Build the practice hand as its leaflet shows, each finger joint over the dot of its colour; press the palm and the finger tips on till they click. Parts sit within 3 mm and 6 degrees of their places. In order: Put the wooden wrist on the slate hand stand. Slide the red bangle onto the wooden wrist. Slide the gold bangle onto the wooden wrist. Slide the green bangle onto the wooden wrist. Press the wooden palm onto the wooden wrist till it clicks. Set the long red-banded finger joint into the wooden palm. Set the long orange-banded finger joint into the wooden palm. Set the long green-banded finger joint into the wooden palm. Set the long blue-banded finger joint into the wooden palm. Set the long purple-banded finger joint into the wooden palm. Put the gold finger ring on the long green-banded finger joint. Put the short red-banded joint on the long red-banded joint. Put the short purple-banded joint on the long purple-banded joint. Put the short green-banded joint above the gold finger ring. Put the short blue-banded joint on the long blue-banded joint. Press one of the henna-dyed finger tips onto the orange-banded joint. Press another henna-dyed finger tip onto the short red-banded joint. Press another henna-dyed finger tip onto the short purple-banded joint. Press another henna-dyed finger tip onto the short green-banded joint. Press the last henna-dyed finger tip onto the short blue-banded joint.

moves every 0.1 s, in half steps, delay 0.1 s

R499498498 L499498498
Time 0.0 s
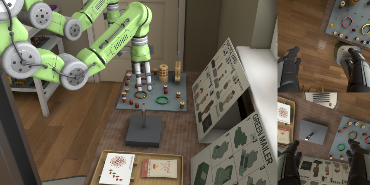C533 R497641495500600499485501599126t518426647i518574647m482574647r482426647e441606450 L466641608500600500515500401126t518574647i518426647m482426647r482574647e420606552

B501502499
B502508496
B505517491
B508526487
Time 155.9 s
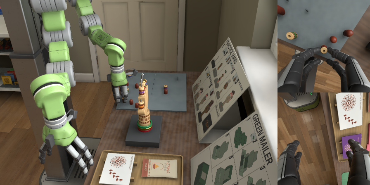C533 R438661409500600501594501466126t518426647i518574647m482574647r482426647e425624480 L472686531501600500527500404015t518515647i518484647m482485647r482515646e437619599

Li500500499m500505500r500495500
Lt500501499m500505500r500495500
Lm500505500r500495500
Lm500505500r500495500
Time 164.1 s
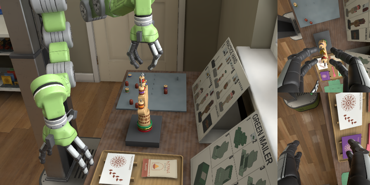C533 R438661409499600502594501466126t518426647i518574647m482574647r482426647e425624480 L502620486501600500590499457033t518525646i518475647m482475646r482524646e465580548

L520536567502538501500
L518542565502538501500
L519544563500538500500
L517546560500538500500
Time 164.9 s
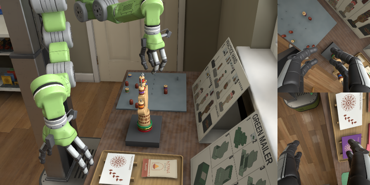C533 R438661409499600502594501466126t518426647i518574647m482574647r482426647e425624479 L510638513501600500552499415033t518525646i518475647m482475646r482524646e462592569

L515548562502538501500
L515548562502538501500
L515548560500538500500
L515550560500538500500
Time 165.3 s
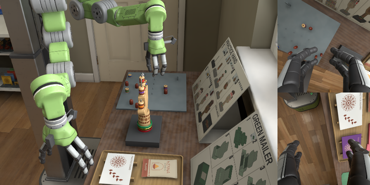C533 R438661409499600502594501466126t518426647i518574647m482574647r482426647e425624479 L514649526500600500526500403033t518525646i518475647m482475646r482524646e459597578

L515548560501536498500
L514546557501536498500
L513548559500538500500
L513550559500538500500
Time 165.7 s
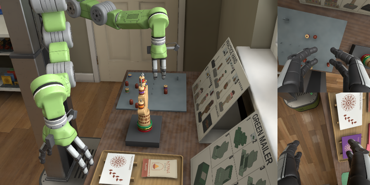C533 R438661409500600501594501466126t518426647i518574647m482574647r482426647e425624479 L517660538500600500497500400033t518525646i518475647m482475646r482524646e457601585

L514548557500538500500
L514546555501538498500
L514542551501536498500
L511536546500536500500
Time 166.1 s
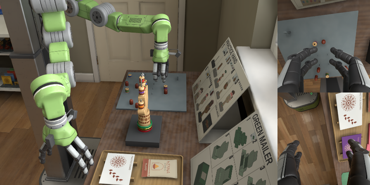C533 R438661409499600501594501466126t518426647i518574647m482574647r482426647e425624479 L521671550500600500469500405033t518525646i518475647m482475646r482524646e455604589

L508530539500538500500
L506526533501538498500
L506522526501538498500
L503516519500538500500
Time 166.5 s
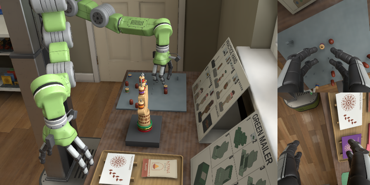C533 R438661409499600501594501466126t518426647i518574647m482574647r482426647e426624479 L523677558500600500443500418033t518525646i518475647m482475646r482524646e455606592

L503510513500536500500
L501506511501534498500
L498502506500522500500
hold
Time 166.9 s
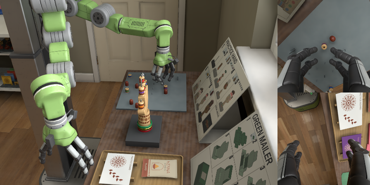C533 R438661409499600501594501466126t518426647i518574647m482574647r482426647e426624479 L524680560500600500424500435033t518525646i518475647m482475646r482524646e455606593

hold
hold
L499508502i500501500m500501500r500499500
L498520501t500496499i500507498m500506498r500494498e498516499
L498526501t500499500i500502500m500501500r500498500
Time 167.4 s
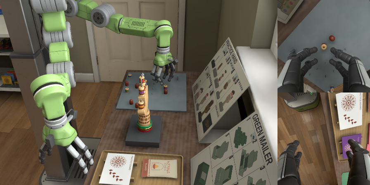C533 R438661409499600501594501466126t518426647i518574647m482574647r482426647e426624479 L524680560500600500423500436033t518525646i518475647m482476646r482524646e455606592

L498526501t500499500i500503500m500502500r500498500
L499520502t500496500i500506499m500506499r500494499
L499512502t500500501i500501500m500500501r500499500
L499504502i500497501m500498501r500502501
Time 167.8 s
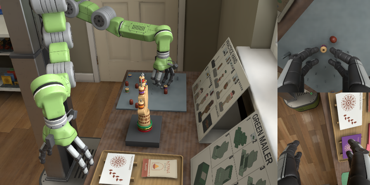C533 R438661409499600501594501466126t518426647i518574647m482574647r482426647e426624479 L524686560499600500423499436026t518522646i518480646m482479646r482520646e455609592

hold
Lr500503501
Lt500497500i500503500m500503500r500498500
Lt500495500i500505500m500505500r500495500e493522502
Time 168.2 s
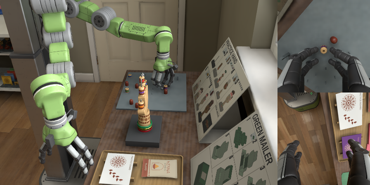C533 R438661409499600501594501466126t518426647i518574647m482574647r482426647e426624479 L524687560500600500423500436029t518523647i518478647m482478647r482522647e455610592

Lt500494500i500505500e493522502
Lt500495500i500505500m500505500r500495500
Lt500495500i500505500m500505500r500495500
Lt500495500i500505500m500505500r500495500
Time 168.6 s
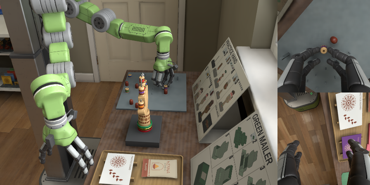C533 R438661409499600501594501466126t518426647i518574647m482574647r482426647e426624479 L524687560500600500423500436016t518516647i518483647m482484647r482516647e455612592

Lt500499500i500501500m500505500r500495500
Lt500500499m500505500r500495500
Lm500505500r500495500
Li500501499m500505500r500495500
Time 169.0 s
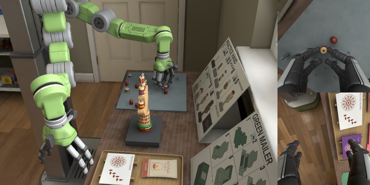C533 R438661409499600501594501466126t518426647i518574647m482574647r482426647e426624479 L524687560500600500423500436016t518516647i518484647m482489647r482510647e455612592

Lm500505500r500495500
Lt500498499i500505498m500503498r500497498
Lt500494498i500510497m500507496r500493496
Lt500491497i500515495m500511494r500489494
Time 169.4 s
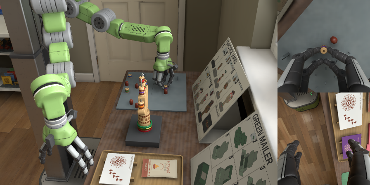C533 R438661409499600501594501466126t518426647i518574647m482574647r482426647e426624479 L524687560500600500423500436014t518515646i518485647m482493646r482507646e455612592

Lt500490497i500514495m500511495r500489495
Lt500490496m500511495r500489495
L499494502
L499490502
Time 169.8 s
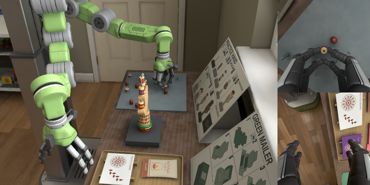C533 R438661409499600501594501466126t518426647i518574647m482574647r482426647e426624479 L524686560500600500423500436012t518514646i518486646m482494645r482506645e455612592

L498480501
L498470501
L497460497
L496454491500498500500
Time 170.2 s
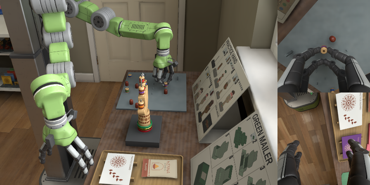C533 R438661409499600501594501466126t518426647i518574647m482574647r482426647e426624479 L524683560500600500423500436012t518514646i518486647m482494645r482506645e455610593

L492448477500484500500
L489444464500470500500
L485444453500464500500
L483444448500462500500
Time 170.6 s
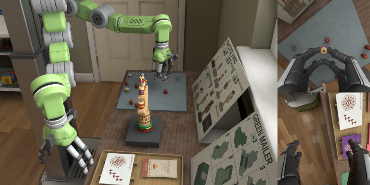C533 R438661409499600501594501466126t518426647i518574647m482574647r482426647e426624479 L522670554501600500433500425012t518514646i518486647m482494645r482506645e454607591

L481446445500462500500
L482448444500462500500
L480450443499462502500
L482450442499462502500
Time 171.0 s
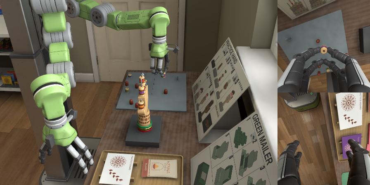C533 R438661409499600501594501466126t518426647i518574647m482574647r482426647e426624479 L518659541501600500458501409012t518514646i518486647m482494645r482506645e456604587

L482448442500462500500
L480450441500462500500
L482450442498464501500
L482450442498464501500
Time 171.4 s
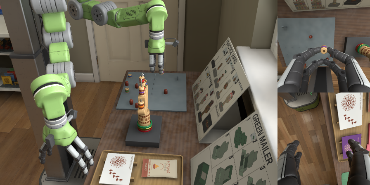C533 R438661409499600501594501466126t518426647i518574647m482574647r482426647e426624479 L514648528501600501485501401012t518514646i518486647m482494645r482506645e459600580

L482450442500462500500
L482450442500462500500
L482448442498462499500
L480450443498462499500
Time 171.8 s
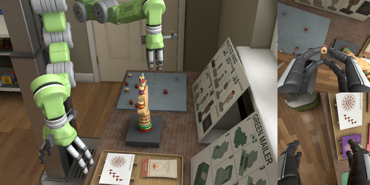C533 R438661409499600501594501466126t518426647i518574647m482574647r482426647e425624479 L511637515500600501514501401012t518514646i518486647m482494645r482506645e462595572

L480452441498464499500
L483452440498464499500
L482452442500462500500
L480454441500462500500
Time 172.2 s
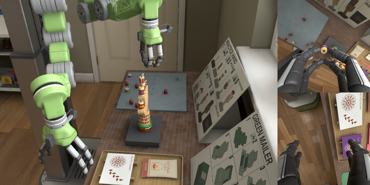C533 R438661409499600501594501466126t518426647i518574647m482574647r482426647e425624479 L507627501500600500541500409012t518514646i518486647m482494645r482506645e464589562

L479458437498462499500
L480464435498462499500e505466450
L478472434498464499500
L476482434498464499500
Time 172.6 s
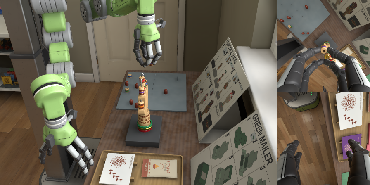C533 R438661409499600501594501466126t518426647i518574647m482574647r482426647e425624480 L503618487500600501566501425012t518514646i518486647m482494645r482506645e466581551

L479492437498462499500e501488449
L482500442496462499500e501488455
L484504450496462499500e500498461
L487504462498462499500
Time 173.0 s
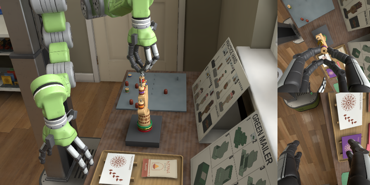C533 R438661409499600501594501466126t518426647i518574647m482574647r482426647e425624480 L499617472500600501584501446012t518514646i518486647m482494645r482506645e466576540

L489504470498464499500
L492502477496464499500
L493502486498462499500
L496500493498464499500
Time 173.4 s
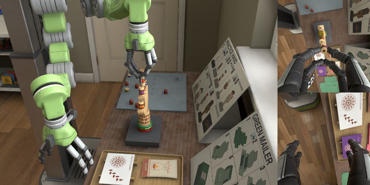C533 R438661409499600501594501466126t518426647i518574647m482574647r482426647e425625480 L497618466500600500596500472012t518514646i518486647m482494645r482506645e467577534

L497500497499478498500
L498500501
hold
hold
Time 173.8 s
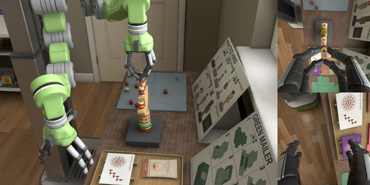C533 R438661409499600501594501466126t518426647i518574647m482574647r482426647e425625480 L497619464500600500599500486012t518514646i518486647m482494645r482506645e466578532

L497506503
L497512505
L497514505
L497510503
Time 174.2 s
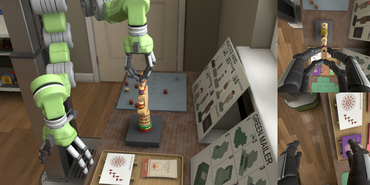C533 R438661409499600501594501466126t518426647i518574647m482574647r482426647e425624480 L496620465500600500599500486012t518514646i518486647m482494645r482506645e466579533

L498506501
L498504501
hold
hold
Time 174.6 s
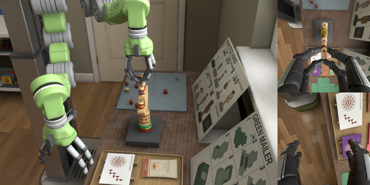C533 R438661409499600501594501466126t518426647i518574647m482574647r482426647e425624480 L496622464500600500599500486012t519514646i518486647m482494645r482506645e466581533

hold
L499508504
L499518504
L499526504
L499528504
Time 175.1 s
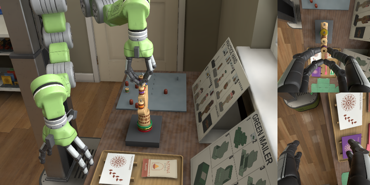C533 R438661409499600501594501466126t518426647i518574647m482574647r482426647e425625480 L496624465500600500599500485012t519514646i518486647m482494645r482506645e466582533

L499524504
L498514501t500493497i500510496m500508496r500492496
Lt500498499i500503499m500503499r500497499
Lt500501500i500499500m500499500r500501500
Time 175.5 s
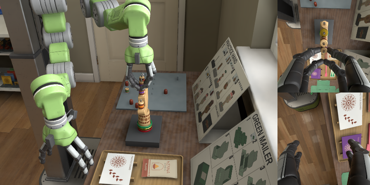C533 R438661409499600501594501466126t518426647i518574647m482574647r482426647e425624480 L497629465500600500599500486012t519514646i518486647m482494645r482506645e466586533

Lt500501500m500499500r500501500
Lt500502500i500498500m500498500r500502500
Lt500502500i500498500m500498500r500502500
Lt500506500i500495500m500493500r500507500
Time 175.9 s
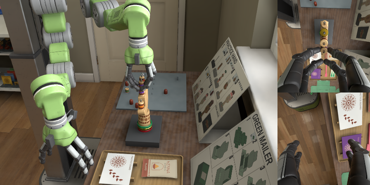C533 R438661409499600501594501466126t518426647i518574647m482574647r482426647e425625480 L496630464500600500599500485016t519516646i518484647m482492646r482508646e466586533

Lt500507500i500494500m500487500r500513500
Lt500504500m500488501r500512501
L499498504r500509501
hold
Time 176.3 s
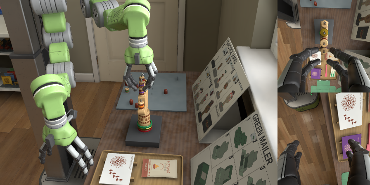C533 R438661409499600501594501466126t518426647i518574647m482574647r482426647e425624480 L496630464500600500599500485028t519523646i518479647m482482646r482518646e466586533

Lm500498500
hold
hold
L497488503
L497474503
